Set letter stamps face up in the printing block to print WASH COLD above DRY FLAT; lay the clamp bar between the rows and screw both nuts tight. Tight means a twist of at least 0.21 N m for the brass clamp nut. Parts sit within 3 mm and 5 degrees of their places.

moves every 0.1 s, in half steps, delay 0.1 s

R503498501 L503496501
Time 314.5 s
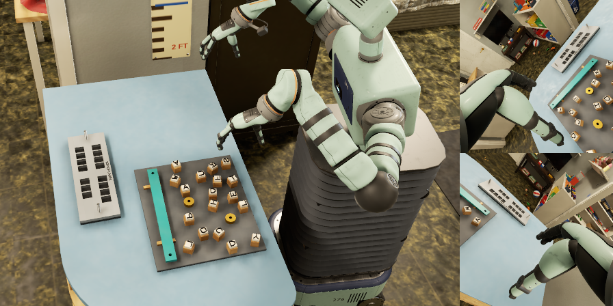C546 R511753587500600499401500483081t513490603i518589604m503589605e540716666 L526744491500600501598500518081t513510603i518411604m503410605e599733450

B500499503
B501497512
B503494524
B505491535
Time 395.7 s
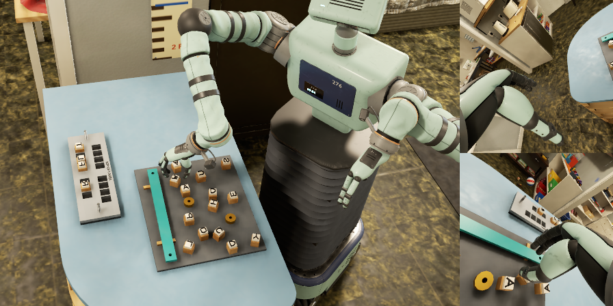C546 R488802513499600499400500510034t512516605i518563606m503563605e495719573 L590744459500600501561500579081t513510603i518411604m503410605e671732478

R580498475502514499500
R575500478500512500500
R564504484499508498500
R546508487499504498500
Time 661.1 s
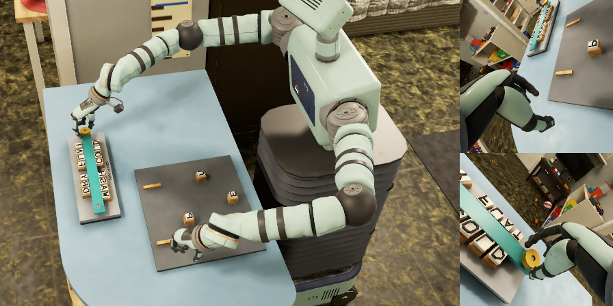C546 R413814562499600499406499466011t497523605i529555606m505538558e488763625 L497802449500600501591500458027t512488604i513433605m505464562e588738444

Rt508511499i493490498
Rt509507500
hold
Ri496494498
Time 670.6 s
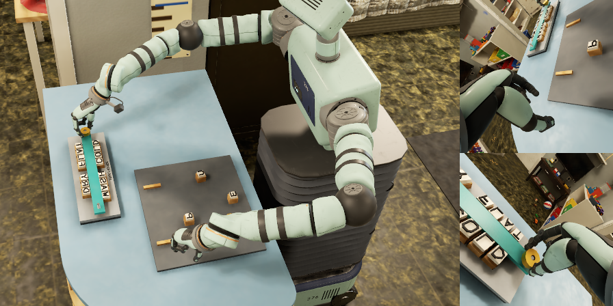C546 R413814562499600499406499466006t499526605i526552606m505537559e488763625 L497802449500600501591500458027t512488604i513433605m505464562e588738444

Rt512507498i492496497
Rt513508498i493494498
Rt512509498i494493498
Ri496492498
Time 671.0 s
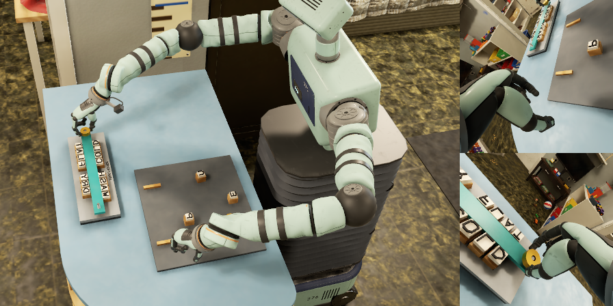C546 R413814562499600499406499466013t506521605i518557605m505537559e488763625 L497802449500600501591500458027t512488604i513433605m505464562e588738444

Rt505500500i496501500
Rt504497500i498504500
Rt502496499i498505500
Rt498497500i503504500
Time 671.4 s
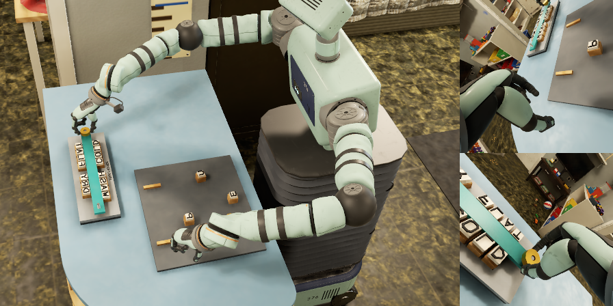C546 R413814562499600499406499466015t512520605i513559605m505537559e488763625 L497802449500600501591500458027t512488604i513433605m505464562e588738444

Rt490500500i510501500
Rt484505500i516495500
Rt484508499i515492500
Rt490509499i508492500
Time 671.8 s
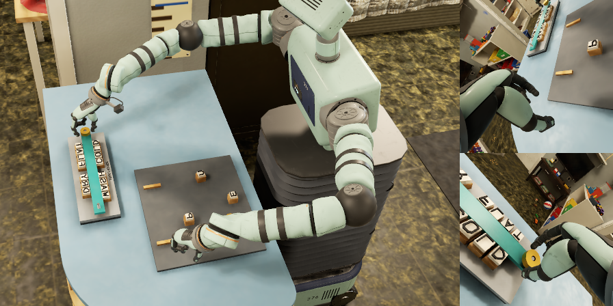C546 R413814562499600499406499466019t505518605i521562606m505537559e488763625 L497802449500600501591500458027t512488604i513433605m505464562e588738444

Rt500510500i501491499
Rt507511500i495489498
Rt509511500i494490498
Rt509507500i495494498
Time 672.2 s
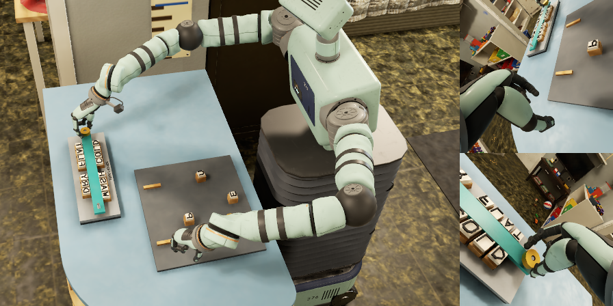C546 R413814562499600499406499466006t497526605i528551605m505537559e488763625 L497802449500600501591501458027t512488604i513433605m505464562e588738444

R503498501t509506500i495495498
Rt510505499i494496498
Rt511506499i493496498
Rt512506498i493496498
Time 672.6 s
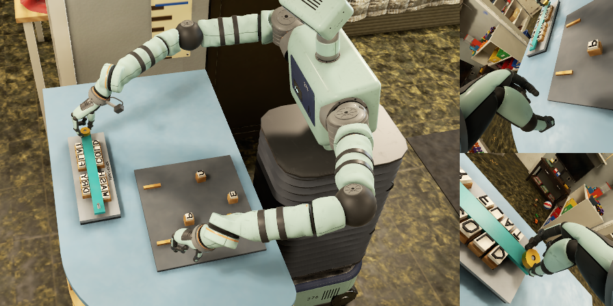C546 R413814562499600499406499466007t500525605i525552605m505537559e488763625 L497802449500600501591500458027t512488604i513433605m505464562e588738444

Rt512507498i492495498
Rt512508498i493494498
Rt511509498i494493498
hold
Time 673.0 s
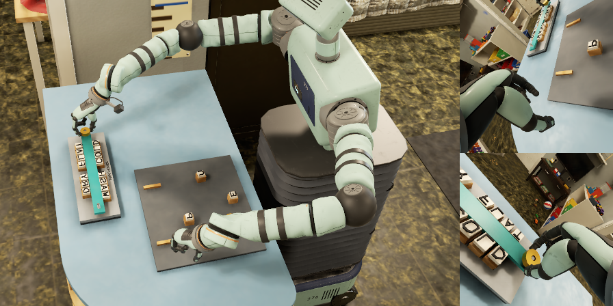C546 R413814562499600499406499466013t508521605i516557605m505537559e488763625 L497802449500600501591500458027t512488604i513433605m505464562e588738444

Rt504498500i498503500
Rt502495500i499505500
Rt499496500i501505500
Rt492498500i507502500
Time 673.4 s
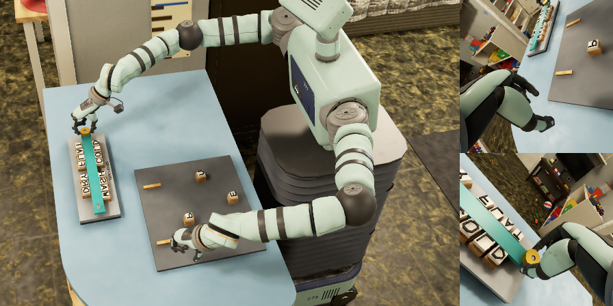C546 R413814562499600499406499466017t514519605i512560605m505537559e488763625 L497802449500600501591500458027t512488604i513433605m505464562e588738444

Rt486503500i514498500
Rt483507499i516493500
Rt488509499i511492500
Rt496510499i503491499
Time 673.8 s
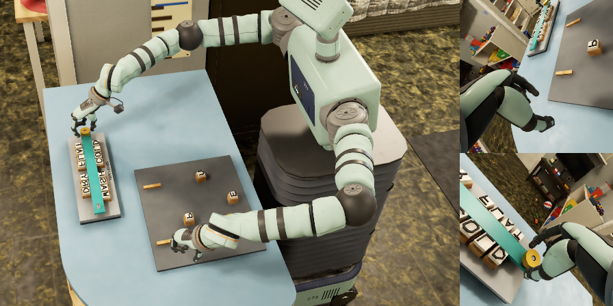C546 R413814562499600499406499466017t502519605i525561606m505537559e488763625 L497802449500600501591500458027t512488604i513433605m505464562e588738444

Rt504511500i496490498
Rt508511500i494489498
Rt509507501i495493499
Rt509506500i496495499
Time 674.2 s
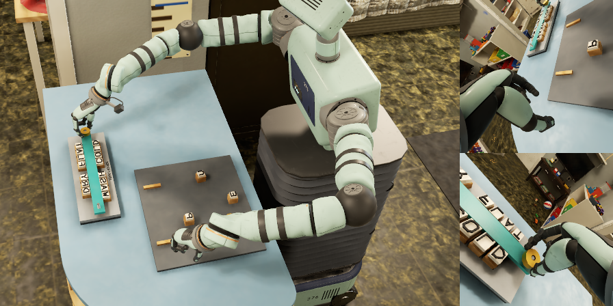C546 R413814562499600499406499466005t497527605i527551605m505537559e488763625 L497802449500600501591501458027t512488604i513433605m505464562e588738444

Rt510506500i495495498
Rt511506499i494496498
Rt512506498i493496497
Rt512507498i492496498
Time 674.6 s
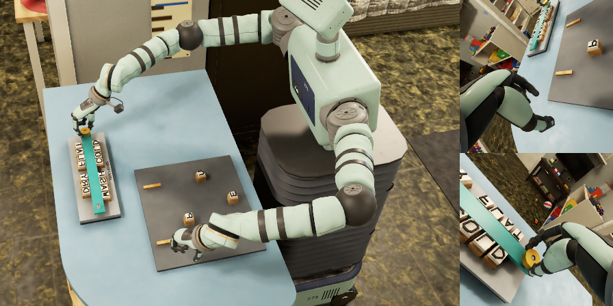C546 R413814562499600499406499466007t500525605i524553605m505537559e488763625 L497802449500600501591500458027t512488604i513433605m505464562e588738444

Rt512508498i492494498
Rt511509498i493493498
Rt510510497
Rt505499500i497502500
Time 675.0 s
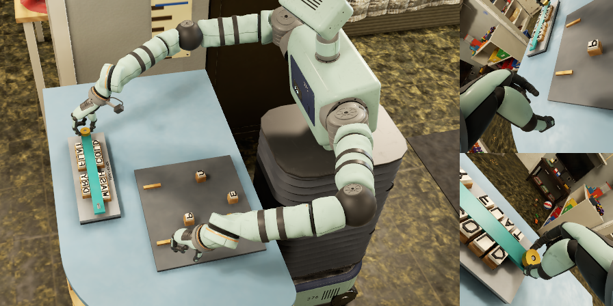C546 R413814562499600499406499466013t509521605i515558605m505537559e488763625 L497802449500600501591500458027t512488604i513433605m505464562e588738444

Rt503496500i498505500
Ri499505500
Rt496497500i504503500
Rt489501500i512499500
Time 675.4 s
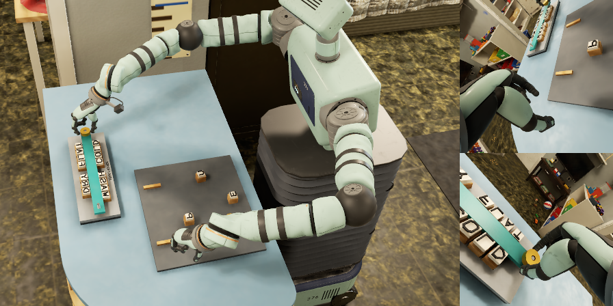C546 R413814562499600499406499466018t513518605i512562605m505537559e488763625 L497802449500600501591501458027t512488604i513433605m505464562e588738444

Rt483505500i516494500
Rt485508499i514493500
Rt493509499i507492500
Rt502511500i499491499
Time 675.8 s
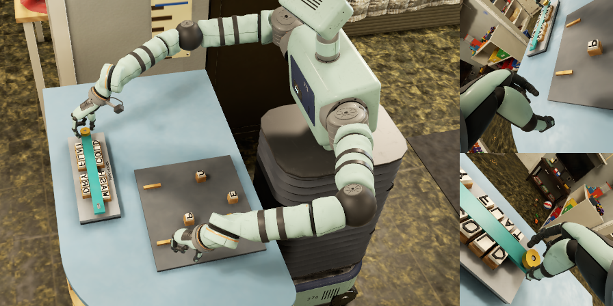C546 R413814562499600499406499466015t498520605i527558606m505537559e488763625 L497802449500600501591500458027t512488604i513433605m505464562e588738444

Rt507511500i494489498
Rt509508500
Rt509507500
Rt509506500i495495498
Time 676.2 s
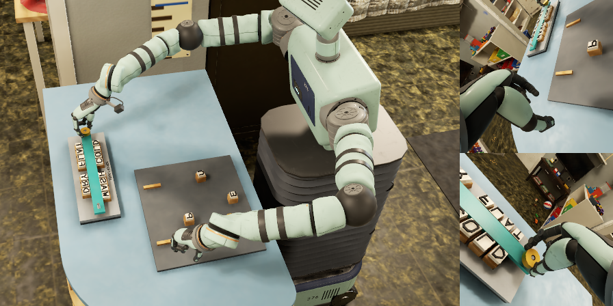C546 R413814562499600499406499466005t498526605i527551605m505537559e488763625 L497802449500600501591501458027t512488604i513433605m505464562e588738444

Rt510506499i494496498
Rt511506499i493496498
Rt512507498i493495498
Rt512508498i492495498
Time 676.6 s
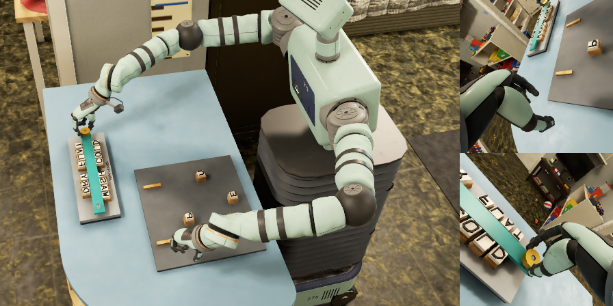C546 R413814562499600499406499466009t501524605i523554605m505537559e488763625 L497802449500600501591500458027t512488604i513433605m505464562e588738444

Rt512509498i493493498
Ri494492498
Rt506500500i496501500
Rt504498499i498503499
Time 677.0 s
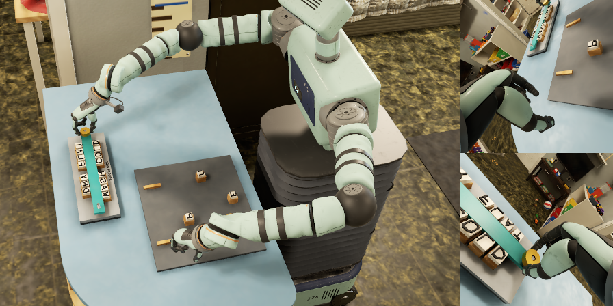C546 R413814562499600499406499466014t510521605i514558606m505537559e488763625 L497802449500600501591500458027t512488604i513433605m505464562e588738444

Rt502496499i499505499
Rt499497499i502504499
Rt491499500i508502500
Rt485504500i515496500
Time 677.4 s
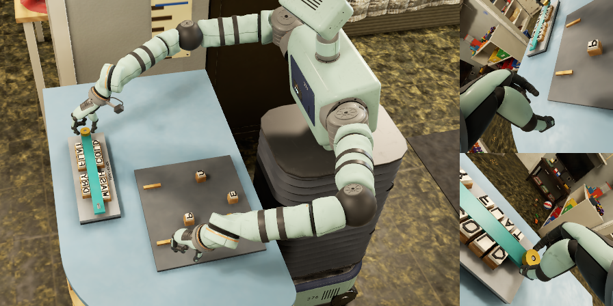C546 R413814562499600499406499466019t514517605i512562605m505537559e488763625 L497802449500600501591501458027t512488604i513433605m505464562e588738444

Rt483508500i516492501
Rt489509499i510492500
Rt498510500i502491500
Rt506511500i496490498
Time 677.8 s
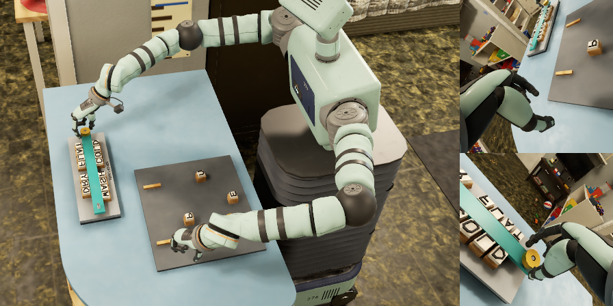C546 R413814562499600499406499466012t496522605i529557606m505537559e488763625 L497802449500600501591500458027t512488604i513433605m505464562e588738444

Rt509511500i494489498
Rt509507500i495494498
Rt509506500i495495498
Rt510505500i494496498
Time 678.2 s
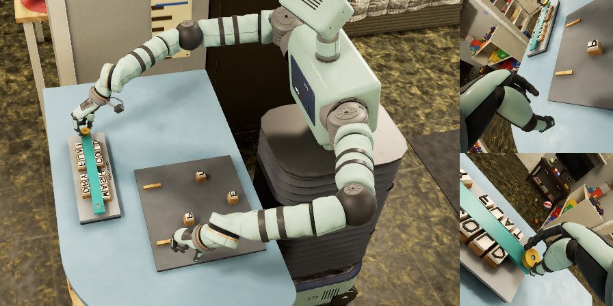C546 R413814562499600499406499466004t498527605i527551605m505537559e488763625 L497802449500600501591501458027t512488604i513433605m505464562e588738444

Rt510504499i494496498
Rt511505498i493496498
Rt511506498i492496498
Rt511507498i493495498
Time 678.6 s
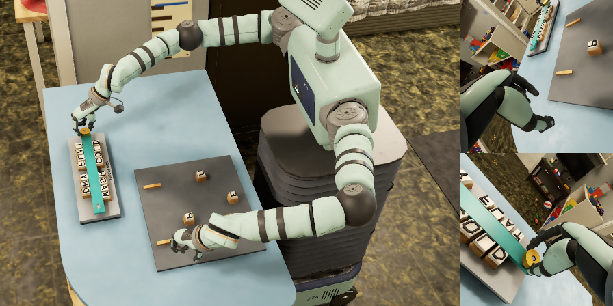C546 R413814562499600499406499466008t504524605i522554605m505537559e488763625 L497802449500600501591500458027t512488604i513433605m505464562e588738444

Rt510508498i494493498
hold
Rt503497500i497503500
Rt501494500i498505500
